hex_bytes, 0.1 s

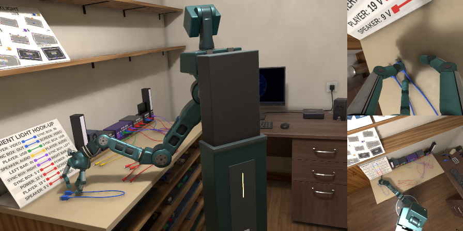R -502 573 1157, -42 90 -15, 85 44 30, 51, tips 0 -10 152, 40 23 153, -40 23 153. Base. Camera 1426, -2 25 97, 100 9 0

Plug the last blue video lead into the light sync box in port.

80280981E7E87F9806A72800800800800800800800800800800800800
